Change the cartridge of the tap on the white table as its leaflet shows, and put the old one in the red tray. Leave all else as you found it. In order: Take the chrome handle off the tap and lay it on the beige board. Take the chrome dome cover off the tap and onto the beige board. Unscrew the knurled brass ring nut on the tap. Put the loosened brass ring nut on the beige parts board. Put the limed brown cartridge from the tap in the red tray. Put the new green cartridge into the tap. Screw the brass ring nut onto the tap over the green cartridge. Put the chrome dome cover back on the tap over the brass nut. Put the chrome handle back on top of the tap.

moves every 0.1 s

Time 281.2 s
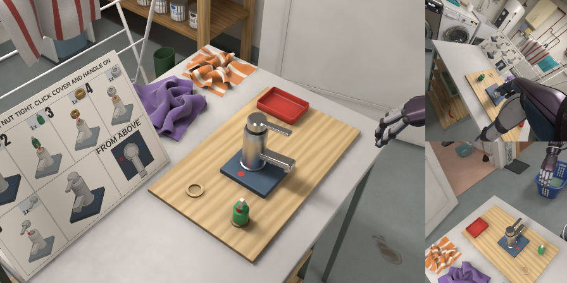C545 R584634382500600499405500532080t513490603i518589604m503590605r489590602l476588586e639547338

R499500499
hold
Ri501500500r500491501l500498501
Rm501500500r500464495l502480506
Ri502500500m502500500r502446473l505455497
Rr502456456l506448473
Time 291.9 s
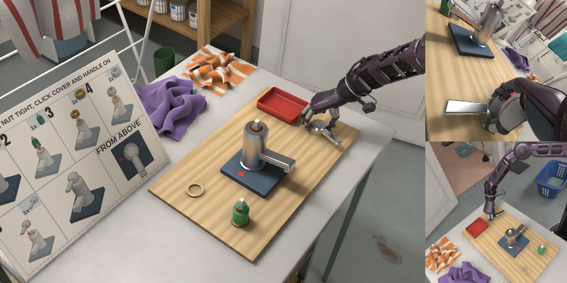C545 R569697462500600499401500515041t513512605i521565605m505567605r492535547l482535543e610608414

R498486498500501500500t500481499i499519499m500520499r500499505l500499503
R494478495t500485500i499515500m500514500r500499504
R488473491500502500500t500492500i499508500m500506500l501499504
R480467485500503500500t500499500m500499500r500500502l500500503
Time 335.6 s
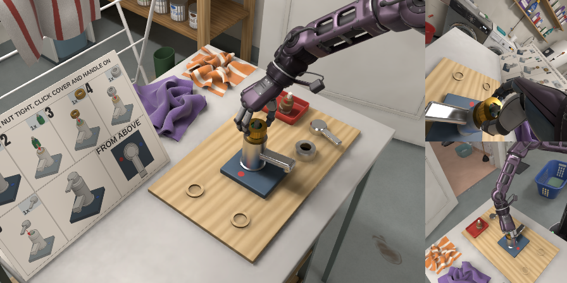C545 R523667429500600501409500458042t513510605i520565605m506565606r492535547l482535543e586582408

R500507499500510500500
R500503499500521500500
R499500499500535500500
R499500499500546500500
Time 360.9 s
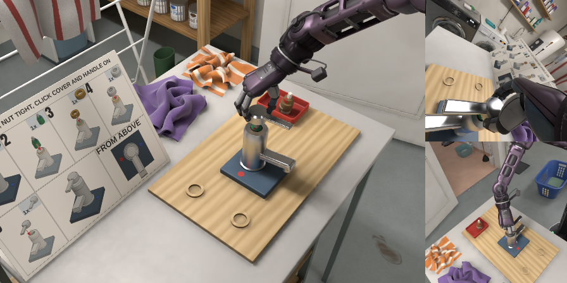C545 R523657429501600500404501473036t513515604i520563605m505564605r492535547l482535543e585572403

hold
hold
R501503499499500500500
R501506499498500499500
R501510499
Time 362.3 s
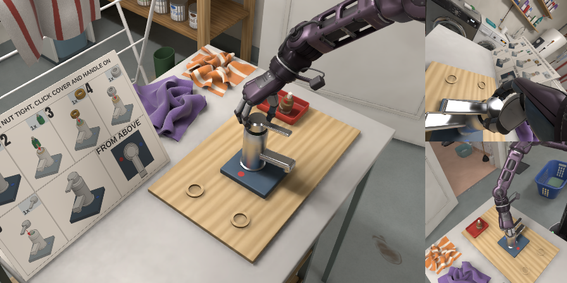C545 R524663429501600498404501473036t512515604i520563605m505564605r492535547l482535543e584576405

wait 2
R500499498t502520496i499490499m500491498
R500500498t501507499i499497499m500497499
Rt500499500i500501500m500501500
Rt500497500i500503500m500503500
R500496499t500496500i500505500m500505500
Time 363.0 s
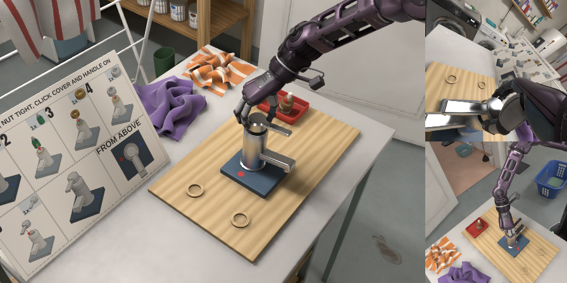C545 R523663429502600498404501473041t512512605i520565605m505566605r492535547l482535543e584576405

R501491499t500484499i500517500m500517500r500500503l501498502
R501481499t500479499i500518500m500520500r500499503l500499502
R501474498t500484499i500513500m501515500r500499506l500499504
R504468495t500493500i500507500l500499503
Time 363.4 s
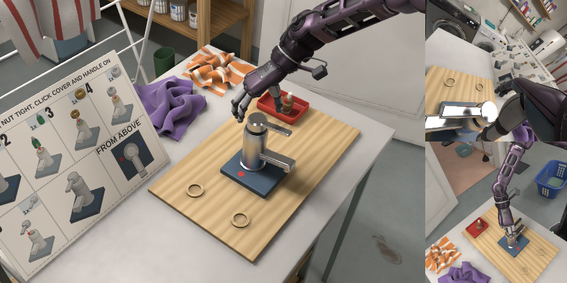C545 R524655429501600498404501473079t512492604i520584605m505585605r492534552l482534546e585572403

R509466492r500499504l501498503
R516465487l501499503
R521466482r500500502
R523471480
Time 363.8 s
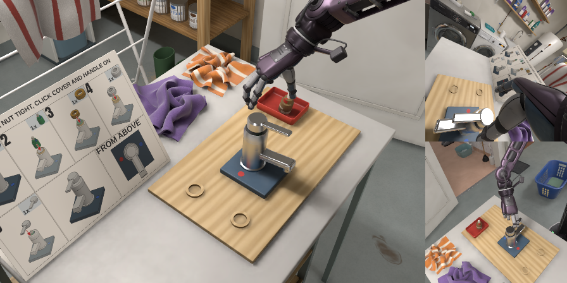C545 R530642424501600498404501473080t512493604i520586605m506586605r492534555l482533549e591561397

R523478481l500500501
R519485484e520487490
R514490488e516492494
R508495493
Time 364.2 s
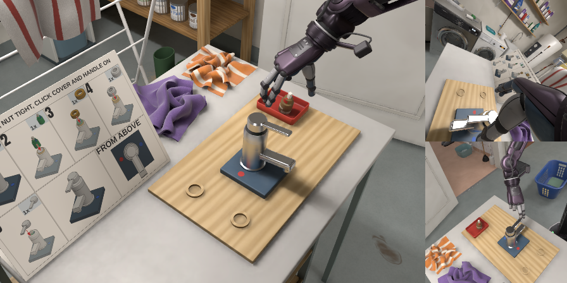C545 R537636418501600498404501473080t512493604i520586605m506586605r492534555l482533550e599554392

hold
hold
hold
hold
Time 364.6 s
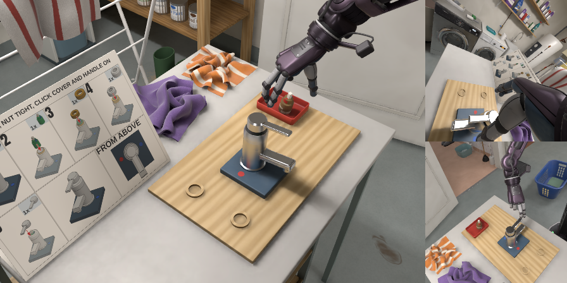C545 R537636418501600498404501473080t512493604i520586605m506586605r492534555l482533550e600553391

hold
hold
hold
hold
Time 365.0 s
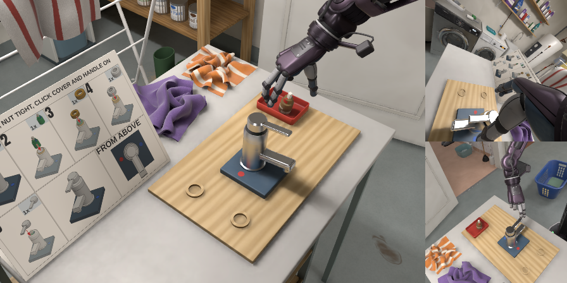C545 R537636418502600498404501473080t512493604i520586605m506586605r492534555l482533550e600553391

hold
hold
hold
hold
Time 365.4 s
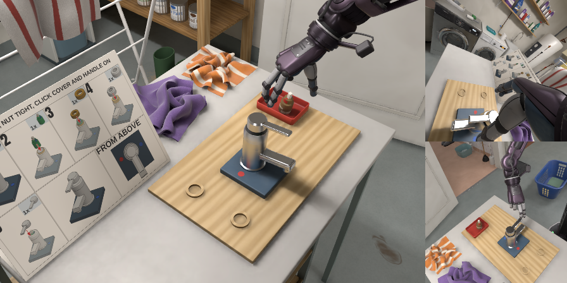C545 R537636418502600498404501473080t512493604i520586605m506586605r492534555l482533550e600553391

done
